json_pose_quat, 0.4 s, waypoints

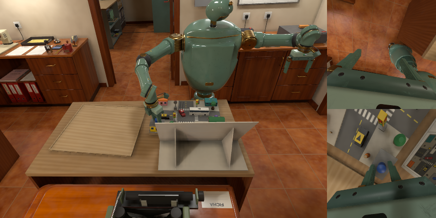R 577 -360 86, -11 13 -99, 75 66 0, 36. L 340 458 243, 0 0 -100, 0 -100 0, 110. Base. Camera 1430 -275 812, -79 -4 -61, -2 100 -4
{"right": {"position": [0.577, -0.360, 0.086], "rotation": [0.079, -0.411, -0.908, -0.035], "gripper": 0.036}, "left": {"position": [0.340, 0.458, 0.243], "rotation": [0.000, 1.000, 0.000, 0.000], "gripper": 0.110}, "base": [0.000, 0.000, 0.000]}

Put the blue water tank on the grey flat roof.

{"right": {"position": [0.547, -0.351, 0.146], "rotation": [0.078, -0.408, -0.909, -0.036], "gripper": 0.035}, "base": [0.000, 0.001, 0.000]}
